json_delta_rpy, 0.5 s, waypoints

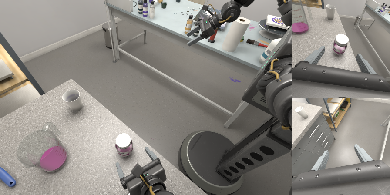R 496 14 230, 59 38 -71, 57 -82 4, 80. L 312 641 113, 81 -29 -51, -34 -94 0, 100. Camera 178 752 652, 40 -50 -77, -75 -66 3

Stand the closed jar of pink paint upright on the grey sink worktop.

{"right": {"position": {"x": 0.0, "y": 1.2, "z": 0.0}}, "left": {"position": {"x": -4.8, "y": 4.6, "z": 12.4}, "rotation": {"roll": 0.6, "pitch": 1.1, "yaw": -0.5}}}
